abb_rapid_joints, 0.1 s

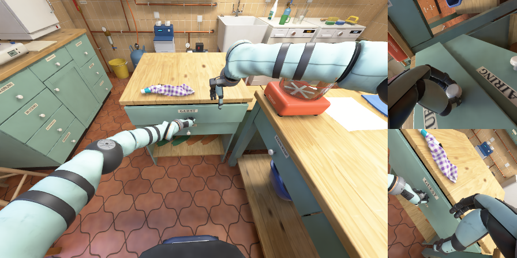R joints 116 56 -94 89 105 -69 69, 633 -121 919, -13 -3 -99, 97 21 -13, 58, tips 13 4 105, 18 74 105, 4 74 105. L joints 85 18 -101 38 -84 -16 116, 756 -4 697, 91 0 -42, 0 100 1, 5, tips 12 -32 101, 19 -48 103, 4 -51 100. Torso joints 141. Base. Head -3 34. Camera 219 -5 1244, 64 -4 -76, -5 -100 1
T_ROB_R: MoveAbsJ [116.2,56.3,-94.5,89.2,105.0,-68.9,68.9], vmax, fine, tool0;
T_ROB_R: g_MoveTo 57.9;
T_ROB_R: Set_thumb [12.8,3.8,104.7];
T_ROB_R: Set_index [18.0,74.1,105.0];
T_ROB_R: Set_middle [3.5,74.3,105.1];
T_ROB_L: MoveAbsJ [84.8,17.6,-100.5,37.6,-83.9,-15.7,115.7], vmax, fine, tool0;
T_ROB_L: g_MoveTo 4.5;
T_ROB_L: Set_thumb [11.8,-32.4,101.4];
T_ROB_L: Set_index [19.4,-48.4,103.1];
T_ROB_L: Set_middle [3.9,-50.8,100.1];
Set_torso [141.1];
Set_base [0.0,0.0,0.0];
Set_head [-3.0,34.4];

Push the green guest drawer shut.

T_ROB_R: MoveAbsJ [116.1,56.2,-94.4,89.0,105.2,-68.9,68.6], vmax, fine, tool0;
T_ROB_R: g_MoveTo 58.3;
T_ROB_R: Set_thumb [12.8,3.4,104.6];
T_ROB_R: Set_index [18.0,74.0,105.0];
T_ROB_R: Set_middle [3.5,74.5,105.1];
T_ROB_L: MoveAbsJ [85.7,14.5,-105.4,31.5,-90.7,-17.3,129.4], vmax, fine, tool0;
T_ROB_L: g_MoveTo 0.0;
T_ROB_L: Set_thumb [22.0,-53.1,90.7];
T_ROB_L: Set_index [16.5,-30.8,94.4];
T_ROB_L: Set_middle [3.1,-57.9,106.1];
Set_base [-0.1,0.0,0.0];
Set_head [-3.0,34.5];
